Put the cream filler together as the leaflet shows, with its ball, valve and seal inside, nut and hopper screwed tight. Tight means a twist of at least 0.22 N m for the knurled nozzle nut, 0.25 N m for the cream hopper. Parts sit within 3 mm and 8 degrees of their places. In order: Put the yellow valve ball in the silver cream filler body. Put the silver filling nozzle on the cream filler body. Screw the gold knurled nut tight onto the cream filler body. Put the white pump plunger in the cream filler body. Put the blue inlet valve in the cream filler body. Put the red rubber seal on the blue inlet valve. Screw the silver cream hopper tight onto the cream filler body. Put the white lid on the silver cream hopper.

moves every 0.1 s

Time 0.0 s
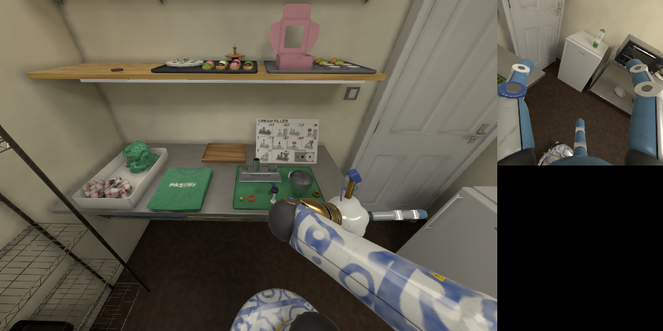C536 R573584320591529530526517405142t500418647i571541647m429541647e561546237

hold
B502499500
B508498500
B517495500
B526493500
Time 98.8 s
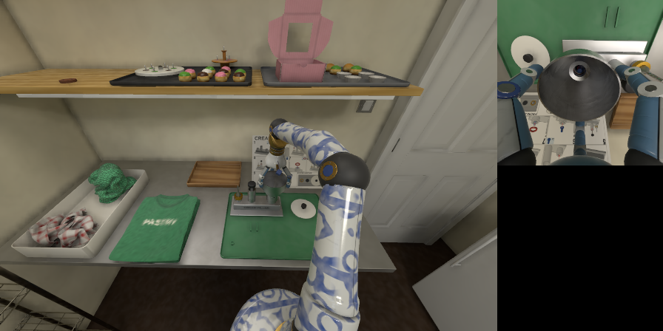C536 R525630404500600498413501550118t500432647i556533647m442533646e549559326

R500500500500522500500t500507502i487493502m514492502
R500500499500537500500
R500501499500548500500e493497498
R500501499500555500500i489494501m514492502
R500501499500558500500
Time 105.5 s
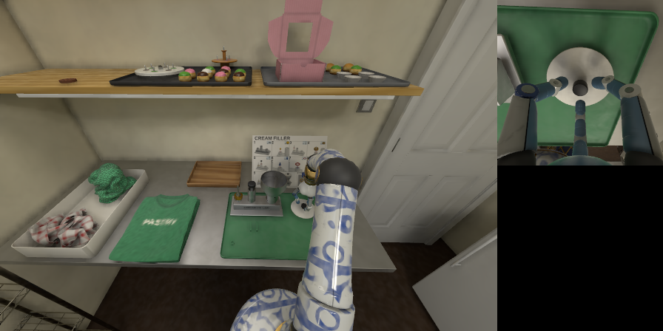C536 R568667401500600502588501452042t500470647i525515646m475515646e551566332

R500510499t500503500i498499500m501499500
R500506500t500508500i493496500m506496500
R499503500t500512500i490494500m509494500
Rt500512500i490494500m510494500
Rt500505500i491495500m510494500
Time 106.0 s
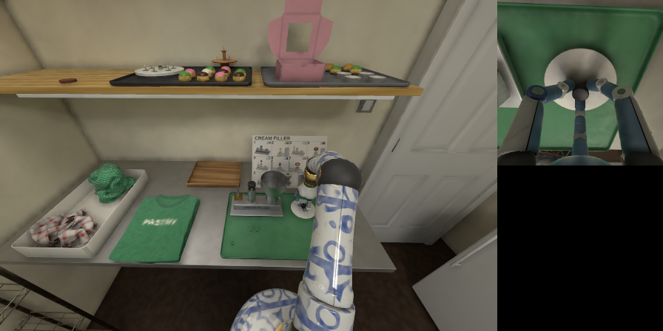C536 R568670401500600502588501452023t500482647i517510647m483510647e552567333

Ri499499500m501500500
Rt500509495i489494493m509494494
R499499500t500517491i479488486m519489487
R500493500t500522488i473484481m526485482
R500483499
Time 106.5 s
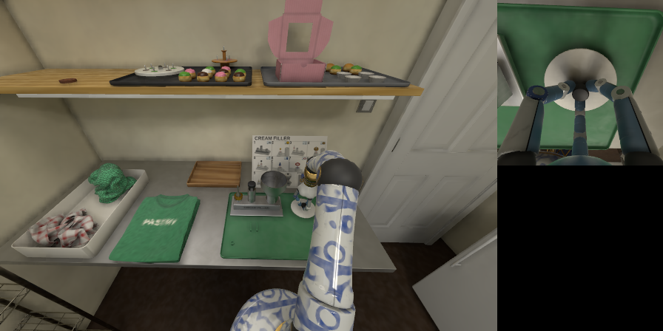C536 R568668401500600502588501452019t500483646i516509646m484509646e552566333

R500469499
R500457500t500518490i477486485m522488486
R501450501t500519490i475485484m523487485
R502447502500500500500t500520489i474485482m525486484
R502446502
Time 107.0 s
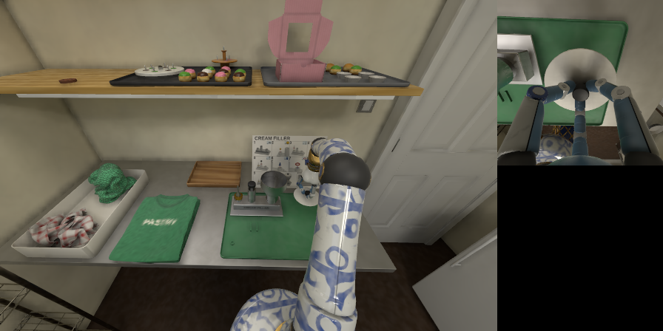C536 R568644402501600503588501452019t500483646i516509646m484509646e550559327

R501446501i474484482
R500448500
R498450499
R489461499500499500500
R478474501
